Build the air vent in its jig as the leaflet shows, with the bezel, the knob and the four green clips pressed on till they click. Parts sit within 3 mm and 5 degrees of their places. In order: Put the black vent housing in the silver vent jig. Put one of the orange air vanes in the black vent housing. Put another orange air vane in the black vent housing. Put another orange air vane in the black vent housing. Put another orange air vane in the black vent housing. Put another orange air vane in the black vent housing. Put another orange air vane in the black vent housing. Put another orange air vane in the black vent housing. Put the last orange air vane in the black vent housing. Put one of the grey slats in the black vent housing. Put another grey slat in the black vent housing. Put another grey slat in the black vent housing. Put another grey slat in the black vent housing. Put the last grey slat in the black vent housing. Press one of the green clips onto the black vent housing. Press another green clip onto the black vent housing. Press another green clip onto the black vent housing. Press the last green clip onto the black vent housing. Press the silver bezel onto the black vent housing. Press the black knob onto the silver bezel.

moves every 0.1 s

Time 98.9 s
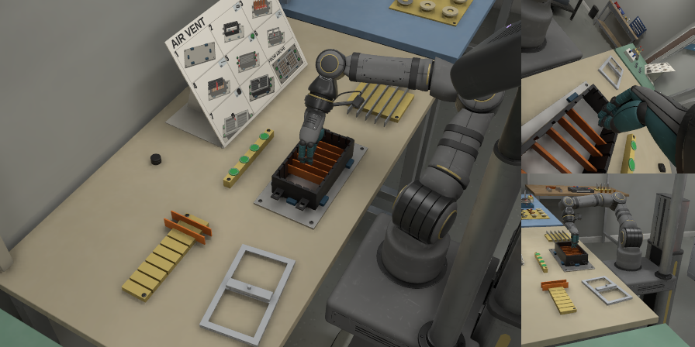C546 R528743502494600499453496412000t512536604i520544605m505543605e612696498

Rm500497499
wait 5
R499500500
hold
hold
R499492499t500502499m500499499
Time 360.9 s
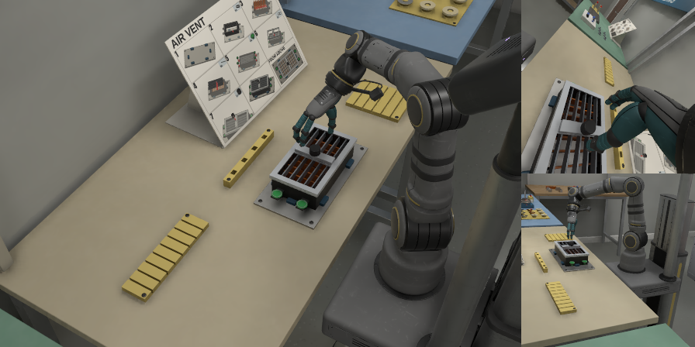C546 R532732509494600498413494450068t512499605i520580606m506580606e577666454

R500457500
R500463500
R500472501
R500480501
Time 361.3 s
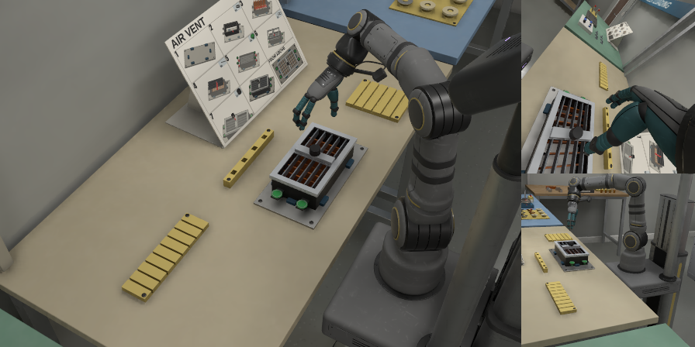C546 R532719509494600498413494450075t512496605i520583606m506583605e577666451

R500488501
hold
hold
hold
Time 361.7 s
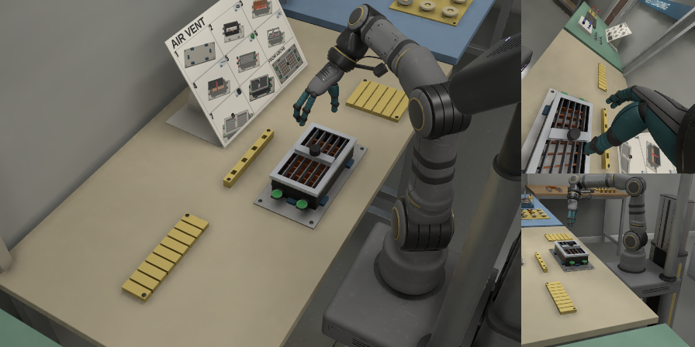C546 R532716509494600498413494450075t512496605i520583606m506583605e577666451

hold
hold
R499500500
hold
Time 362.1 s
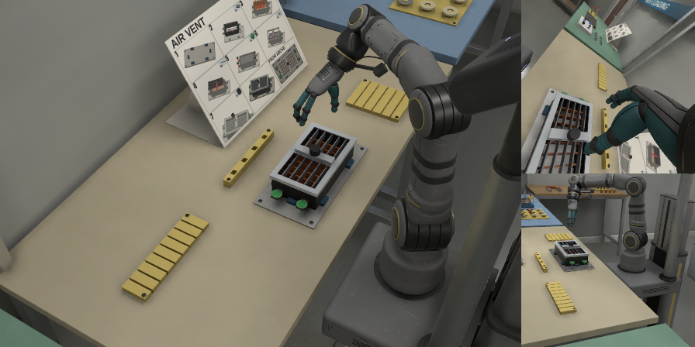C546 R532716509494600498413494450075t512496605i520583606m506583605e577666451

hold
R499500501
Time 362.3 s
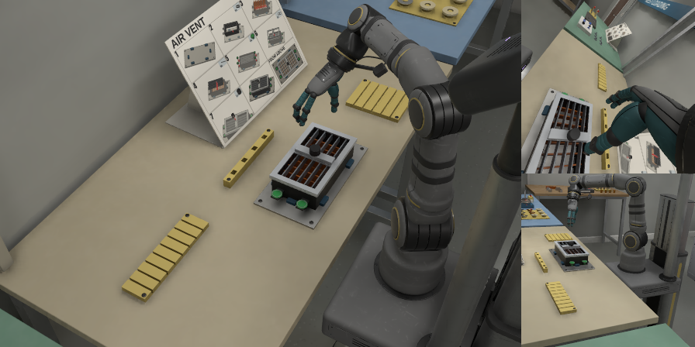C546 R532716509494600498413494450075t512496605i520583606m506583605e577666451

done
